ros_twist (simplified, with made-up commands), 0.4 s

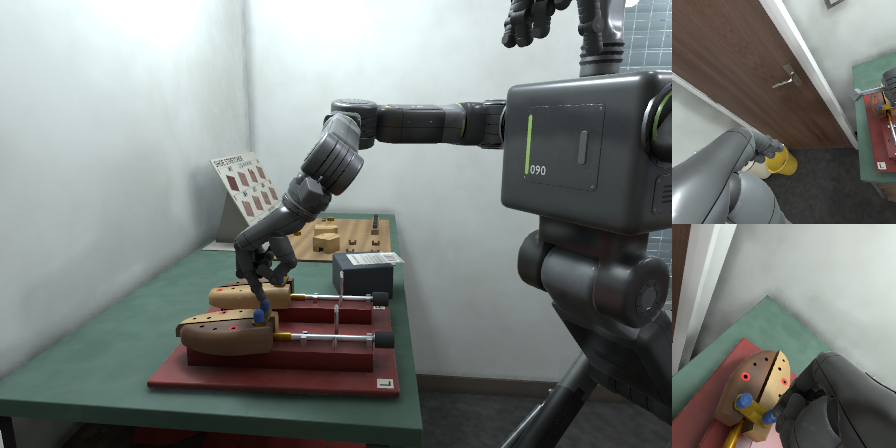R 596 -58 113, 1 0 -100, 89 -45 1, 0, tips 21 44 80, 17 47 124, 6 44 75, -10 40 67, -22 39 59. L 358 226 445, 0 0 -100, -100 -10 0, 96, tips 15 12 123, 21 -106 124, 4 -106 125, -13 -107 122, -28 -104 102. Base. Camera 736 568 361, -38 -90 -22, -92 39 0

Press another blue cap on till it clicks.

right_twist: {linear: {x: -0.037, y: -0.075, z: 0.044}, angular: {x: 0.00, y: 0.00, z: 0.00}}
right_gripper: {position: 0.000}
right_thumb: {thumb_x: 0.000, thumb_y: 0.000, thumb_z: 0.000}
right_index: {index_x: 0.002, index_y: 0.000, index_z: 0.002}
right_middle: {middle_x: 0.000, middle_y: 0.000, middle_z: 0.000}
right_ring: {ring_x: 0.000, ring_y: 0.000, ring_z: 0.000}
right_little: {little_x: 0.000, little_y: 0.000, little_z: 0.000}
left_twist: {linear: {x: 0.001, y: 0.000, z: 0.000}, angular: {x: 0.00, y: 0.00, z: 0.00}}
left_gripper: {position: 0.096}
left_thumb: {thumb_x: 0.000, thumb_y: 0.000, thumb_z: 0.000}
left_index: {index_x: 0.000, index_y: 0.000, index_z: 0.000}
left_middle: {middle_x: 0.000, middle_y: 0.000, middle_z: 0.000}
left_ring: {ring_x: 0.000, ring_y: 0.000, ring_z: 0.000}
left_little: {little_x: 0.000, little_y: 0.000, little_z: 0.000}
cmd_vel: {linear: {x: 0.000, y: 0.000}, angular: {z: 0.000}}
